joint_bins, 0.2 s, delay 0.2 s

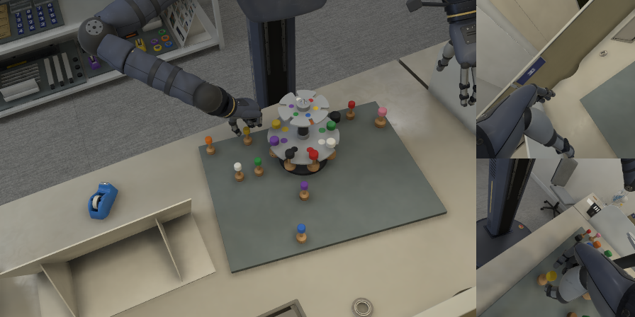R joints 75 64 -102 116 110 -54 -76, 350 -195 77, 0 1 -100, -38 93 1, 21, tips 15 22 124, 15 71 126, 6 44 74, -10 40 66, -21 39 60. L joints 62 46 -39 109 51 -97 41, 571 250 302, 0 0 -100, -100 0 0, 96, tips 15 12 123, 21 -106 124, 4 -106 125, -13 -107 122, -28 -104 102. Torso joints 679. Camera 1250 -313 1045, -63 6 -77, 21 97 -10

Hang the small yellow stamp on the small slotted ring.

128 128 128 128 128 128 128 47 128 124 129 127 133 130 128 128 129 128 128 129 128 128 128 128 128 128 128 128 128 128 255 128 128 128 128 128 128 128 128 128 128 128 128 128 128 128 128
